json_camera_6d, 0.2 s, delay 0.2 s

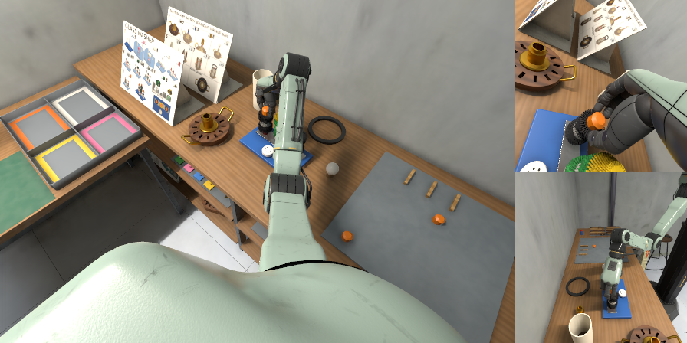R 35 -234 900, 1 56 83, -40 -76 52, 35, tips 19 29 149, 31 83 150, 8 83 150, -13 48 79. Base. Camera 767, 0 -57 -82
{"arm": {"position": [0.035, -0.234, 0.900], "rotation": [-0.918, 0.334, -0.212, -0.395, -0.756, 0.521], "gripper": 0.035, "thumb": [0.019, 0.029, 0.149], "index": [0.031, 0.083, 0.150], "middle": [0.008, 0.083, 0.150], "ring": [-0.013, 0.048, 0.079]}, "base": [0.000, 0.000, 0.000]}

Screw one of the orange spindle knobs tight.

{"arm": {"position": [0.034, -0.235, 0.901], "rotation": [-0.942, 0.278, -0.187, -0.335, -0.778, 0.531], "gripper": 0.018, "thumb": [0.021, 0.044, 0.146], "index": [0.030, 0.076, 0.149], "middle": [0.008, 0.075, 0.148], "ring": [-0.013, 0.048, 0.077]}, "base": [0.000, 0.000, 0.000]}
